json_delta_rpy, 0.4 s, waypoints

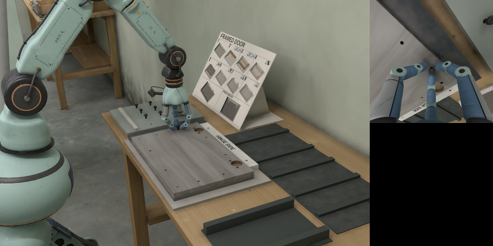R 447 13 37, 0 -1 -100, 97 26 0, 21, tips 0 -18 146, 16 9 146, -16 9 146. Base. Camera -71 -1340 699, 34 84 -41, 92 -40 -5

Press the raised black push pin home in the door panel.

{"arm": {"position": {"x": 0.8, "y": -0.6, "z": 5.1}, "grip": 0.15, "thumb": {"thumb_x": 0.0, "thumb_y": -0.5, "thumb_z": 0.2}, "index": {"index_x": 0.3, "index_y": 0.0, "index_z": 0.0}, "middle": {"middle_x": -0.4, "middle_y": 0.4, "middle_z": 0.0}}, "base": {"forward": 0.0, "left": -0.1, "turn_left": 0.0}}
